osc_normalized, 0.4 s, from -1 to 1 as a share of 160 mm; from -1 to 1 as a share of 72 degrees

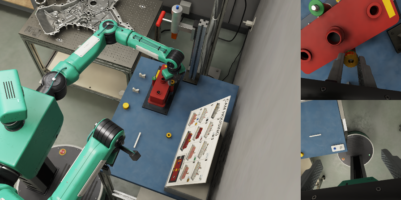R 501 -18 524, 0 0 -100, 0 -100 0, 110. L 541 582 136, 0 1 -100, 68 74 1, 25. Base. Camera 747 -351 1672, -16 45 -88, 94 34 1

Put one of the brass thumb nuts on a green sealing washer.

[0.000, 0.000, 0.000, 0.000, 0.000, 0.000, -1.00, 0.002, -0.006, 0.000, -0.002, -0.001, -0.645, 1.00, 0.000, 0.000, 0.000]
